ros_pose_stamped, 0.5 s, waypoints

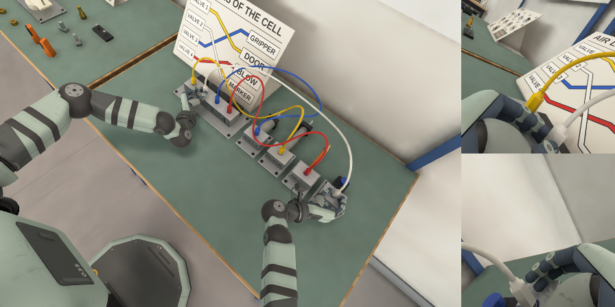R 686 -344 66, 97 0 -24, -1 -100 -5, 26, tips 13 20 104, 20 58 105, 5 59 105, -8 34 55. L 685 195 61, 99 -7 -11, -6 -100 4, 6, tips 14 -32 103, 16 -50 105, 6 -51 106, -9 -36 47. Base. Camera 292 -237 738, 37 26 -89, 68 -73 7
right_pose: {position: {x: 0.6857, y: -0.3442, z: 0.0664}, orientation: {x: -0.786, y: 0.020, z: -0.618, w: 0.017}}
right_gripper: {position: 0.0261}
right_thumb: {thumb_x: 0.0129, thumb_y: 0.0202, thumb_z: 0.1040}
right_index: {index_x: 0.0202, index_y: 0.0584, index_z: 0.1053}
right_middle: {middle_x: 0.0054, middle_y: 0.0592, middle_z: 0.1050}
right_ring: {ring_x: -0.0082, ring_y: 0.0342, ring_z: 0.0551}
left_pose: {position: {x: 0.6846, y: 0.1954, z: 0.0613}, orientation: {x: 0.744, y: -0.011, z: 0.667, w: 0.034}}
left_gripper: {position: 0.0056}
left_thumb: {thumb_x: 0.0140, thumb_y: -0.0322, thumb_z: 0.1026}
left_index: {index_x: 0.0161, index_y: -0.0501, index_z: 0.1054}
left_middle: {middle_x: 0.0061, middle_y: -0.0507, middle_z: 0.1059}
left_ring: {ring_x: -0.0090, ring_y: -0.0357, ring_z: 0.0471}
base: {forward: 0.0000, left: 0.0000, turn_left: 0.000}

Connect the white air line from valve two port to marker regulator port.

right_pose: {position: {x: 0.6893, y: -0.3442, z: 0.0672}, orientation: {x: -0.784, y: 0.011, z: -0.621, w: 0.016}}
right_gripper: {position: 0.0257}
right_thumb: {thumb_x: 0.0133, thumb_y: 0.0203, thumb_z: 0.1045}
right_index: {index_x: 0.0203, index_y: 0.0589, index_z: 0.1057}
right_middle: {middle_x: 0.0052, middle_y: 0.0589, middle_z: 0.1050}
right_ring: {ring_x: -0.0082, ring_y: 0.0342, ring_z: 0.0552}
left_pose: {position: {x: 0.6872, y: 0.1922, z: 0.0503}, orientation: {x: 0.750, y: -0.012, z: 0.660, w: 0.041}}
left_gripper: {position: 0.0000}
left_thumb: {thumb_x: 0.0176, thumb_y: -0.0622, thumb_z: 0.0855}
left_index: {index_x: 0.0167, index_y: -0.0300, index_z: 0.0964}
left_middle: {middle_x: 0.0043, middle_y: -0.0312, middle_z: 0.0944}
left_ring: {ring_x: -0.0091, ring_y: -0.0357, ring_z: 0.0471}
base: {forward: -0.0001, left: 0.0001, turn_left: 0.001}
